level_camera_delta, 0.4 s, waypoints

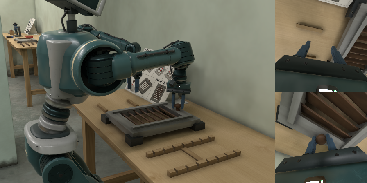R 202 474 1346, 0 100 0, -96 0 28, 32. L -18 429 1493, 0 100 0, 48 0 -88, 70. Base. Camera 1344, 0 29 96, 100 -1 0

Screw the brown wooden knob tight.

R500500501500501500520 L500500500500500500500 B500500500
